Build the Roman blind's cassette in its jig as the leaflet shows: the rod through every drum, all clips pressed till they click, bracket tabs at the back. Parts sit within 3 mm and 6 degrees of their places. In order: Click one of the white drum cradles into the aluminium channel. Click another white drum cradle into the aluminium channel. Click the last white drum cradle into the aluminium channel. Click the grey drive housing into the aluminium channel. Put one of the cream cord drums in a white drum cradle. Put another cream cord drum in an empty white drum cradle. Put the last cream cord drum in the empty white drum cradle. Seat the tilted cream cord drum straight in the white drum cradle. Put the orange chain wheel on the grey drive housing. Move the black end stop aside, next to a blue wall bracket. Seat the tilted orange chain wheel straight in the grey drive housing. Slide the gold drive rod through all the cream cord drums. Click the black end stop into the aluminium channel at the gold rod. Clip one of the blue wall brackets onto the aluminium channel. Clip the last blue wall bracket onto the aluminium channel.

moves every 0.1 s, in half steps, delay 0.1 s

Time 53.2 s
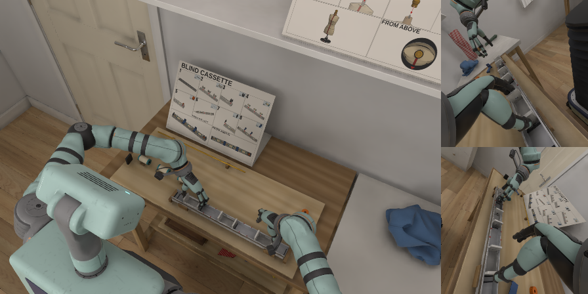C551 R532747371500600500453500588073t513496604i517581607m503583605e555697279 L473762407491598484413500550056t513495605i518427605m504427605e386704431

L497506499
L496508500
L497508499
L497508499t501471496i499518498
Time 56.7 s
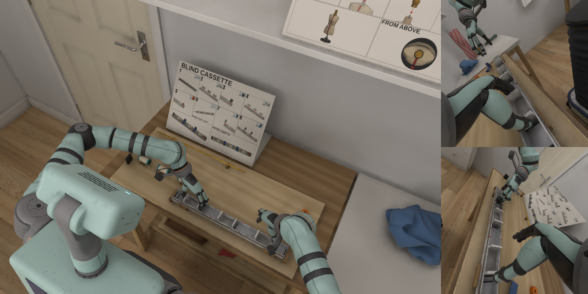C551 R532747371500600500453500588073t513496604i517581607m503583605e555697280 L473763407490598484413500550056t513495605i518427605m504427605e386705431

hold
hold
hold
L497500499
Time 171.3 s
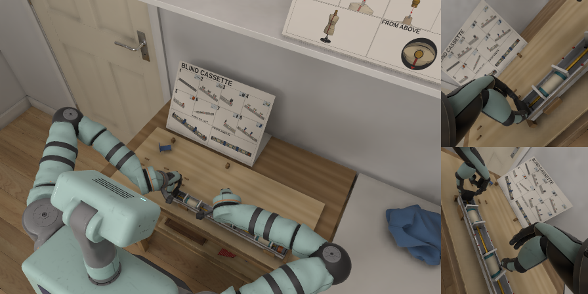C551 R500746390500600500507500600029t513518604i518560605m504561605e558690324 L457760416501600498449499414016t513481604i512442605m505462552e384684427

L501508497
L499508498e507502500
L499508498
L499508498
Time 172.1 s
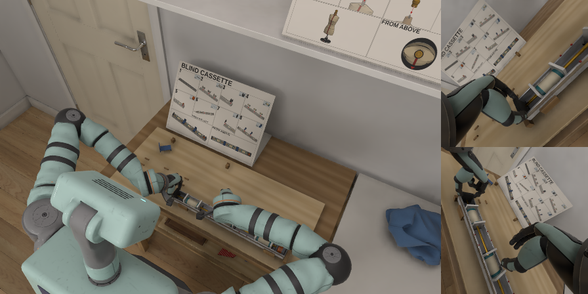C551 R500746390500600500507500600029t513518604i518560605m504561605e558690324 L457762416501600499449499414016t512481604i512442605m505462552e385685427

R551504484500484500500t500492500i500508500m500508500 L499498498t500495499i501504499
R583508479498474501500t500486500i500513500m500513500 L499496498t500501500i500499500
R608512478498466501500t500486500i500513500m500513500 L499494498t500501500i500499500
R619516473500462500500 L499480498t500501500i500498500
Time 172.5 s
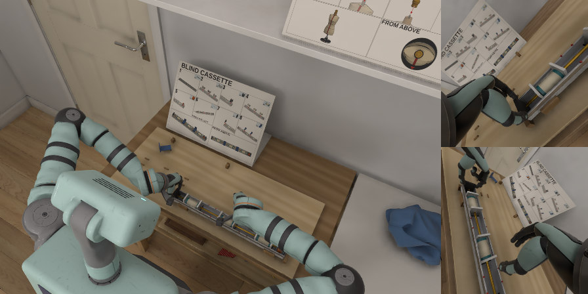C551 R517749387500600499488501599053t513507605i518572606m504572605e564689305 L457762416501600498449499414019t512483604i512441605m505462552e385685427

R621520472502462499500 L499466498t500502500i500498500
R622516474502462499500 L499464498t500505500i500494500m500500502
R622512474502462499500 L497468499t500506500i500492500m500501505
R605514481502466499500 L498460501m500502506
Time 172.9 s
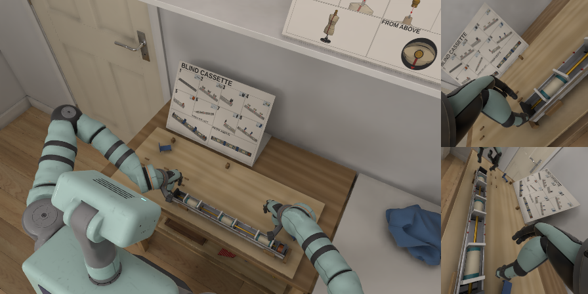C551 R545753381500600500461500592062t513502605i518576605m504576605e564689291 L457755416501600499449499414026t512487604i512435605m505463554e383680426

R583516488499472498500 L498452501m500501506
R547516493499484498500 L497458502m500500505
R514512496 L496470500
R499506498499498498500e500498507
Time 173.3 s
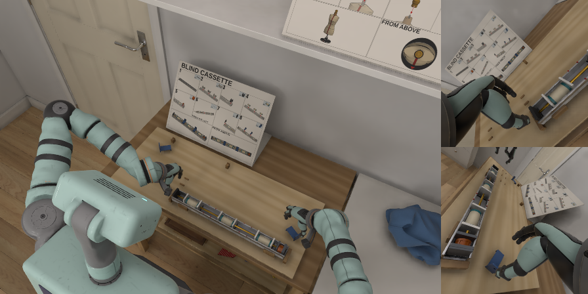C551 R558757380500600500449500586062t512502604i518576605m504576605e565693291 L457747416501600499449499414029t512489604i512432605m505464561e381674425

Lm500500501
L497498499
hold
hold
hold
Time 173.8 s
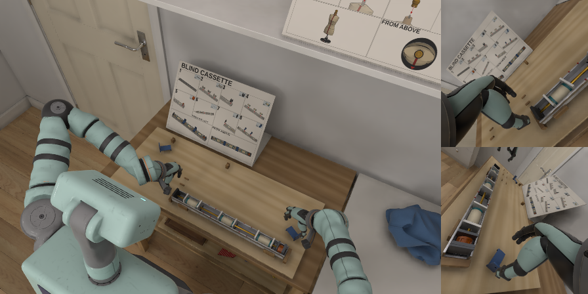C551 R557758380500600500449500586062t512502604i518576605m504576605e565692292 L457747416501600498449499414029t512490604i512432605m505464562e381674425

hold
R495494499
hold
L497498499
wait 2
R501512502 L497496499
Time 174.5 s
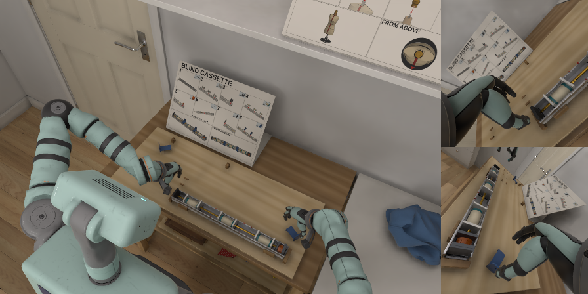C551 R557757380500600500449500586062t512502604i518576605m504576605e565692291 L456747416501600498449499414029t512490604i512432605m505464562e381674425

R504526502
R504530502502500499500
R503532501
R500532500
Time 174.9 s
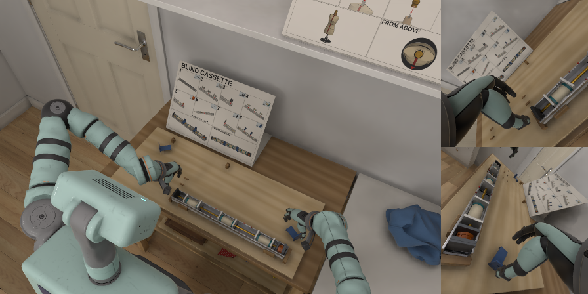C551 R558763380500600500449500586062t512502604i518576605m504576605e565696293 L456747417501600498449499414029t512490604i512432605m505464562e380674425

R499530498
R500522500
R499514498
hold
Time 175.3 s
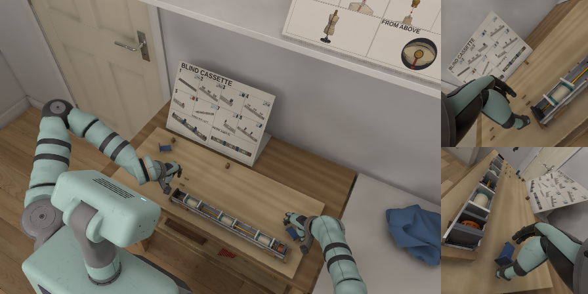C551 R559769381500600500449500586062t512502604i518576605m504576605e565699294 L456746417501600498449499414029t512490604i512432605m505464562e380674425

R497498499
hold
hold
R497500499t500503500i500498500m500497500
R496504500t500508500i500492500m500492500
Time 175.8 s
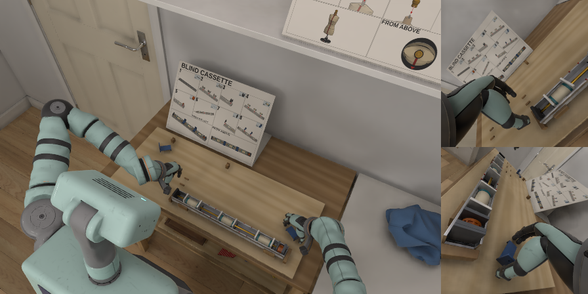C551 R558771380500600500449500586062t512502604i518576605m504576605e565699294 L456746417501600498449499414029t512490604i512432605m505464562e380674425

Rt500512500i500488500m500488500
R496498498t500512500i500489500m500489500
Rt500503500i500499500m500499500
R497494499t501510499i500495499m500498499
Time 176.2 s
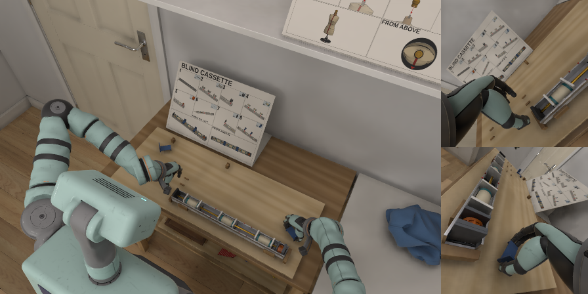C551 R558771380500600500449500586043t513510605i518566606m504566606e565700294 L456746417501600498449499414029t512490604i512432605m505464562e380674425

R498484501t501520496i499489498m500495498
R498472501t502524495i499485497m500492498
R496458500
R495446499t502524494i500482496m500489498
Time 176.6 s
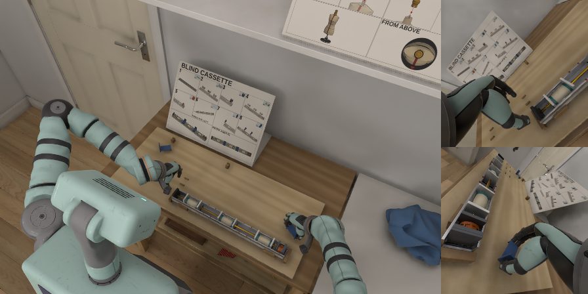C551 R558768381500600500449500586040t513513604i517566605m504567605e565699294 L456747417501600498449499414029t512490604i512432605m505464562e380674425

R493444497500496500500i500483497
R489448497500488500500m500490498
R480464498497472499500
R470480497496458498500e500498528
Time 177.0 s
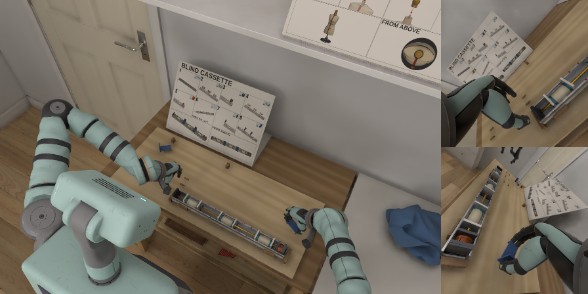C551 R556757380501600500443500582040t513513604i518565605m504566605e565694292 L456746416501600499449499414029t512490604i512432605m505464562e380674425

R461490497495450496500
R458490500497444495500
R457492498497442495500
R456494496495440496500
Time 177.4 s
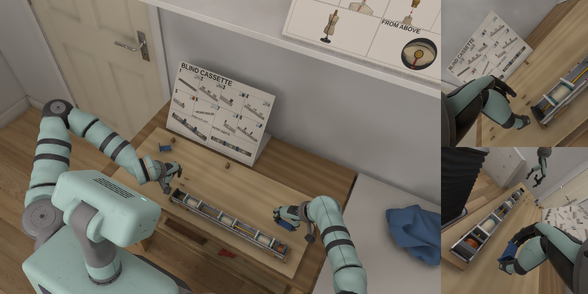C551 R549755380504600499415504553040t513513604i518565605m504566605e565694298 L456747417501600498449499414029t512490604i512432605m505464562e380674425

R456494496497440495500
R457494498499442494500
R459494497499442494500
R457494495499442494500
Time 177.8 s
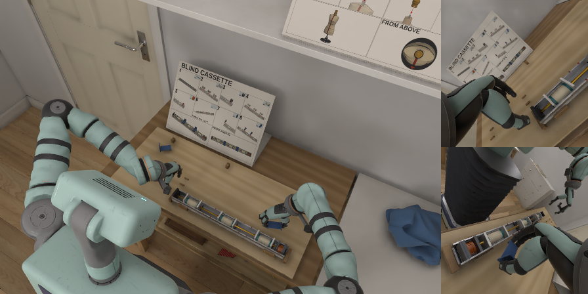C551 R539754379510600501401510504040t513513604i518565605m504566605e563697309 L456747417501600498449499414029t512490604i512432605m505464562e380674425

R456494496499442494500e488498547
R456494496500442493500e486496548
R459494497501442495500e486500543
R460496496501442495500
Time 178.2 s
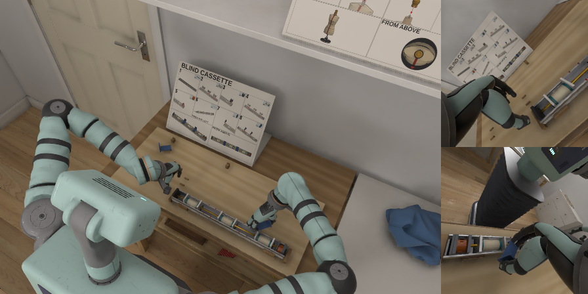C551 R530754379513599506407514466040t513513604i518565605m504566605e561696316 L456746417501600498449499414029t512490604i512432605m505464562e380674425

R460494496501444495500
R460492496504444495500
R460494496504444495500t501525494
R465498495502448496500
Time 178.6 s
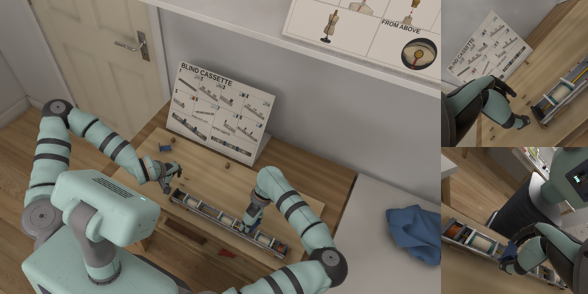C551 R521753379512598515436519426040t513513604i518565605m504566605e557696326 L456747417501600498449499414029t512490604i512432605m505464562e380674425

R474508495501464497500
R484514496502480499500
R492514498
R497512499
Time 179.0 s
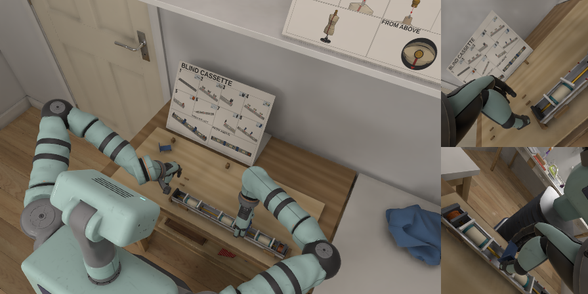C551 R517756378510598518451521415040t512513604i518565605m504566605e556699329 L456747417501600498449499414029t512490604i512432605m505464562e380674425

R499506498500500500500
hold
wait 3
R501496497
hold
